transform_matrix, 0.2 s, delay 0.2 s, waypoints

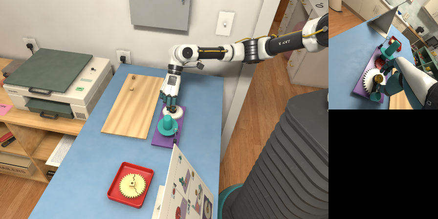R 432 -416 65, 3 3 -100, 55 84 4, 33, tips 15 23 125, 24 71 126, 6 70 125, -10 40 66, -22 40 59. Base. Camera 700 273 783, -22 -67 -71, -95 30 2
matrix: -0.836 0.549 0.026 0.432 0.549 0.835 0.029 -0.416 -0.006 0.038 -0.999 0.065; gripper: 0.033; thumb: 0.015 0.023 0.125; index: 0.024 0.071 0.126; middle: 0.006 0.070 0.125; ring: -0.010 0.040 0.066; little: -0.022 0.040 0.059
base: 0.000 0.000 0.000

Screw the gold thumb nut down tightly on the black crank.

matrix: -0.928 0.371 0.018 0.433 0.372 0.928 0.034 -0.415 -0.004 0.039 -0.999 0.057; thumb: 0.014 0.023 0.125; ring: -0.010 0.041 0.065; little: -0.021 0.039 0.060
base: 0.000 0.000 0.001
